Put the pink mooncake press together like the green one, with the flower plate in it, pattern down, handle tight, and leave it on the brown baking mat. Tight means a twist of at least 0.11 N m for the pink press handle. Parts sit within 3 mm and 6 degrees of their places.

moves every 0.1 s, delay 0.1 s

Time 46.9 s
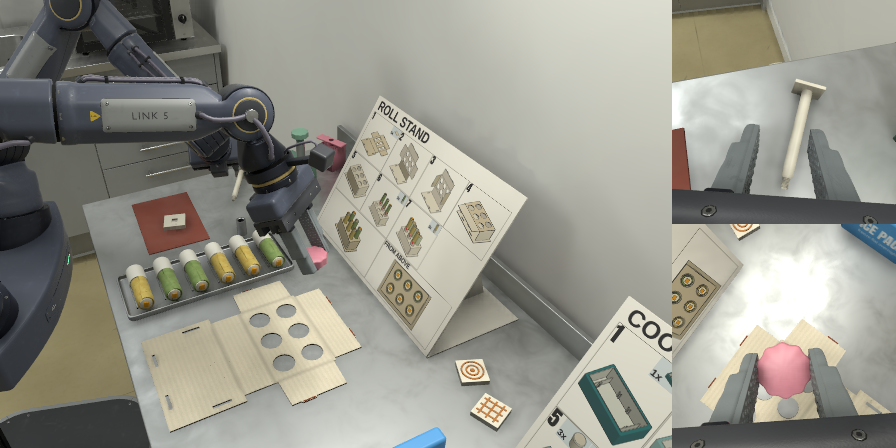C535 R490634410538591485463500407036e395568392 L436668536498571570599495509036e384573517

L506504510503508503500
hold
L500500502
hold
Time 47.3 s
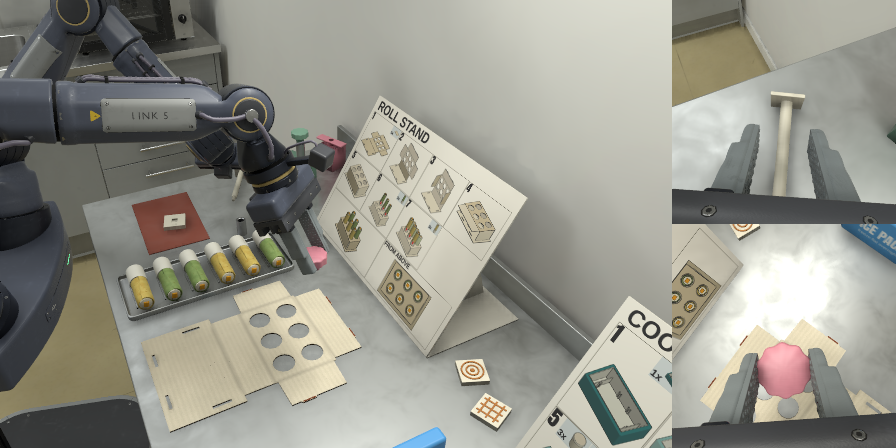C535 R490634410538591485463500407036e395568392 L440670540503568573600500496036e386574517

L499499500
L499500500500501500494
L499504503
L499509506
L500516508
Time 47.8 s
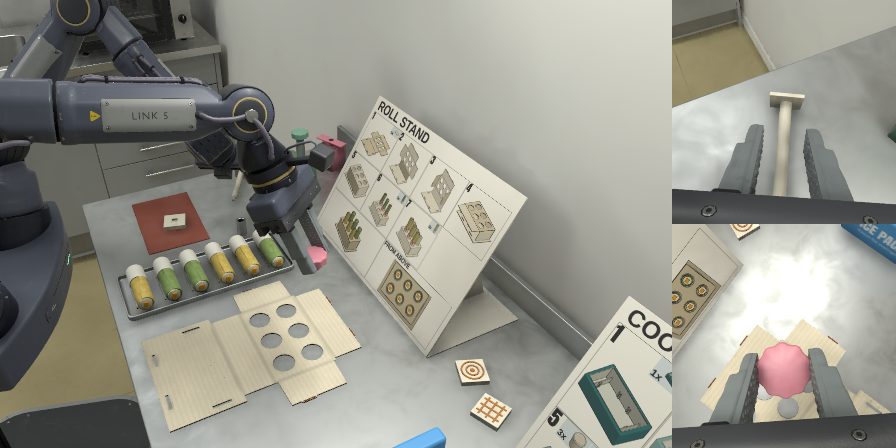C535 R490634410538591485463500407036e395568392 L440671541504568573600500495030e386574517

L501519509
L500520510
L499518510501501499500
L499515508
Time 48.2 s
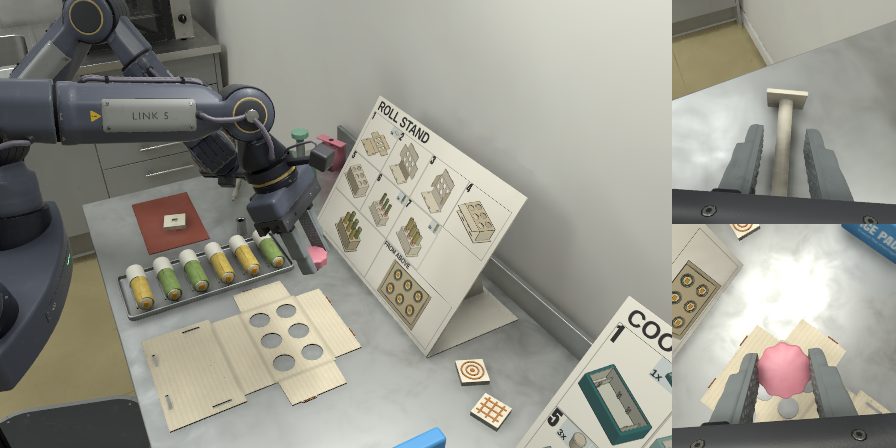C535 R491634410538591485463500407036e395568392 L440679545504568573600500495030e390578518

L499510505
hold
hold
hold
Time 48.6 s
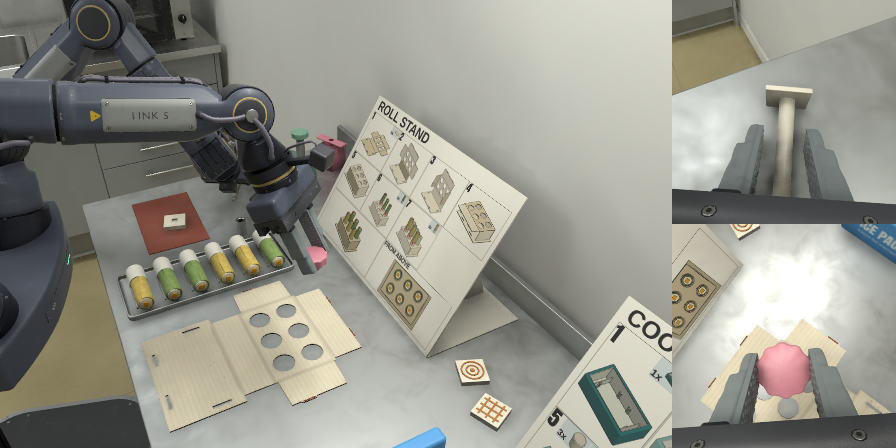C535 R490634410538591485463500407036e395568392 L440683546505567574600499494030e392581518

L499499500500500500470
hold
L500499500
hold
L499499500
hold
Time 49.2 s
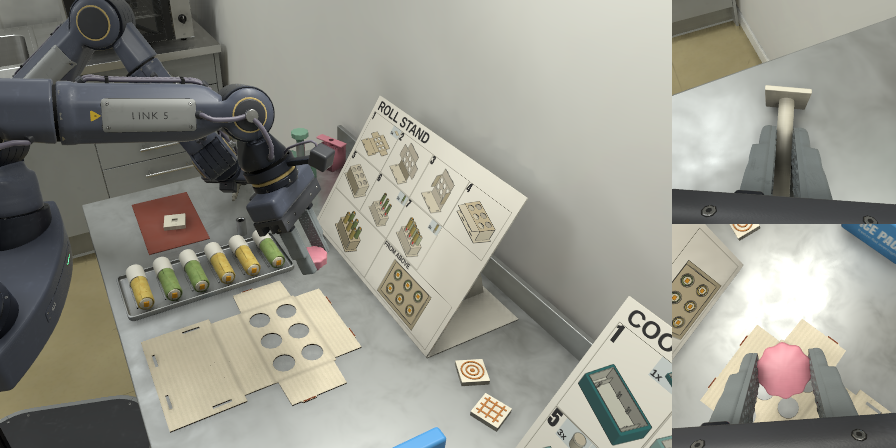C535 R490634410538591485463500407036e395568392 L440682546505567574600499494011e392581518

hold
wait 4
L499491499496499500500
L498484499491499500500
L497480498487499499500
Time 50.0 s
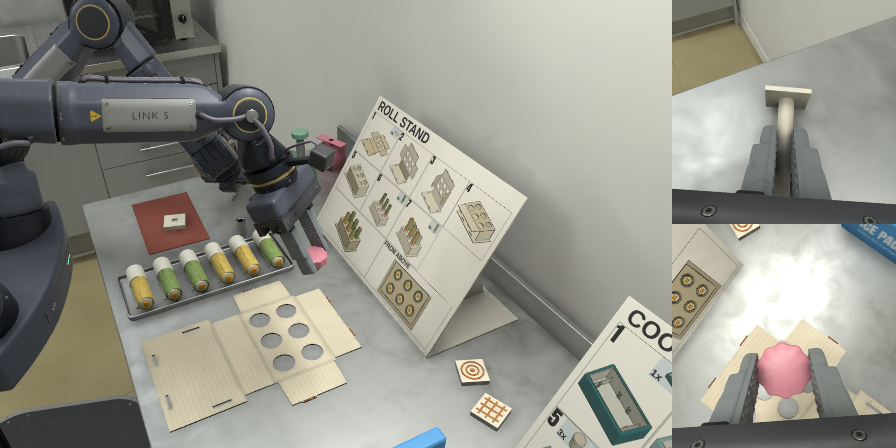C535 R491634410538591485463500407036e395568392 L440681546505569573600499494010e391580519

L497480496485498499500
L496481493483498499500
L495483491483498499500
L493485490483498499500
